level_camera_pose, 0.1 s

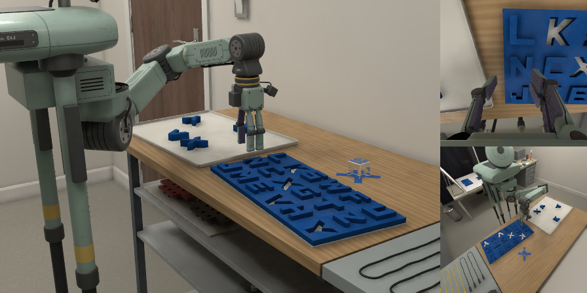R 64 438 1434, 1 100 0, 43 -1 -90, 63. Base. Camera 517, -1 30 95, 100 2 0
R516610608501600500543499410063 B500500500

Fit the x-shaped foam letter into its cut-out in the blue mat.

R508609621500600500544500410063
